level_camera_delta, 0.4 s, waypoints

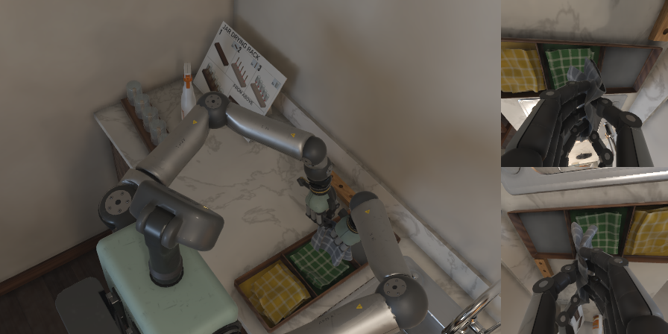R 368 1221 767, 0 96 27, -80 16 -58, 0, tips 0 -11 146, 23 1 146, 0 7 148, -23 -2 146. L 317 1225 832, 25 96 -9, 80 -15 58, 1, tips 0 17 145, 23 0 145, 0 -2 147, -23 3 146. Base. Camera 2320, 6 76 64, 100 -8 0

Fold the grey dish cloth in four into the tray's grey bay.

R546499534510500486499t500510496i500498499m500491497r500498499 L547500534510499486499t500493498i500500500m500505497r500501499 B500500500
